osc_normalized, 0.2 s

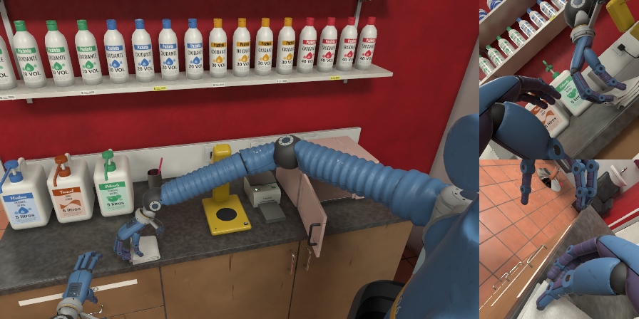R 928 -38 900, -1 -2 -100, 67 75 -2, 26, tips 15 21 145, 23 63 142, 6 62 142, -11 64 138. L 938 120 925, 41 -64 -65, -35 54 -76, 116, tips 15 27 139, 23 -111 142, 6 -111 142, -10 -112 137. Camera 176 569 1821, 42 -76 -50, -87 -49 3

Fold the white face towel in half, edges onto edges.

[0.001, -0.001, -0.026, 0.000, 0.000, 0.000, 0.53, 0.000, -0.010, 0.000, 0.000, 0.000, 0.000, 0.000, 0.000, 0.000, 0.000, 0.000, 0.000, 0.002, 0.001, -0.002, 0.000, 0.000, 0.000, -1.00, 0.000, 0.000, 0.000, 0.000, 0.000, 0.000, 0.000, 0.000, 0.000, 0.000, 0.000, 0.000]
